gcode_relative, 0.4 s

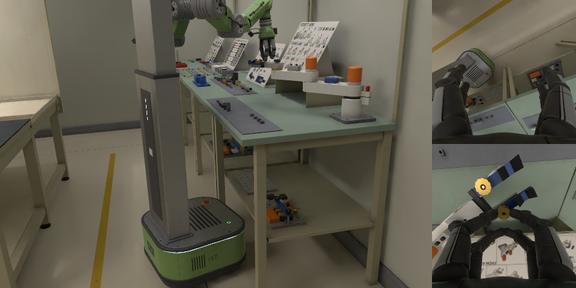R 459 -13 1020, 9 -2 -100, 30 96 0, 18, tips 19 -17 146, 18 17 146, -18 6 143, -18 -5 143. L 22 539 992, 0 0 -100, 68 73 0, 126, tips 18 74 147, 18 -74 147, -18 -74 147, -18 74 147. Base. Camera -643 -1604 1196, 42 85 -30, 89 -46 -4

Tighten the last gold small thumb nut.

T1 G91 G1 X-9.4 Y-10.7 Z0.0 A0.0 B-0.1 C-45.9 S2.2
T1 M100 (thumb) 0.0 -2.3 1.2
T1 M100 (index) 0.0 2.7 2.0
T1 M100 (middle) 0.0 2.1 2.1
T1 M100 (ring) 0.0 -3.1 2.1
